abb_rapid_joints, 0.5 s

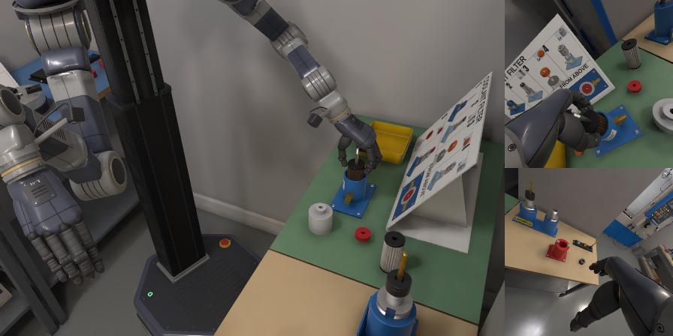R joints 25 37 16 109 15 -115 -31, 443 -392 329, 0 0 -100, 100 0 0, 96, tips 15 -12 123, 21 106 124, 4 106 125, -13 107 122, -28 104 102. L joints 80 41 -105 101 10 -66 56, 466 288 116, 0 0 -100, -93 -37 0, 45, tips 15 -17 125, 24 -77 126, 6 -77 125, -10 -40 66, -21 -39 59. Torso joints 715. Base. Camera 992 -455 838, -62 47 -63, 65 76 -7
T_ROB_R: MoveAbsJ [25.3,37.1,16.5,108.9,15.0,-115.2,-31.1], vmax, fine, tool0;
T_ROB_R: g_MoveTo 96.0;
T_ROB_R: Set_thumb [15.0,-11.9,123.1];
T_ROB_R: Set_index [21.1,105.6,124.2];
T_ROB_R: Set_middle [4.0,106.2,125.3];
T_ROB_R: Set_ring [-12.5,106.7,121.6];
T_ROB_R: Set_little [-28.1,104.4,102.2];
T_ROB_L: MoveAbsJ [80.5,41.2,-104.6,101.5,9.5,-66.5,56.5], vmax, fine, tool0;
T_ROB_L: g_MoveTo 44.7;
T_ROB_L: Set_thumb [15.0,-17.2,124.5];
T_ROB_L: Set_index [23.7,-77.0,125.6];
T_ROB_L: Set_middle [6.1,-76.6,125.4];
T_ROB_L: Set_ring [-9.9,-40.3,65.7];
T_ROB_L: Set_little [-21.5,-39.0,59.5];
Set_torso [714.8];
Set_base [0.0,0.0,0.0];

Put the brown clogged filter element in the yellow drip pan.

T_ROB_L: MoveAbsJ [79.2,41.0,-101.9,103.2,9.4,-70.7,57.7], vmax, fine, tool0;
T_ROB_L: g_MoveTo 22.1;
T_ROB_L: Set_thumb [16.7,-33.9,121.1];
T_ROB_L: Set_index [23.0,-64.7,124.0];
T_ROB_L: Set_middle [6.1,-64.8,122.9];
T_ROB_L: Set_ring [-9.9,-40.3,62.7];
T_ROB_L: Set_little [-20.5,-39.0,56.5];
Set_base [0.0,-0.1,0.0];
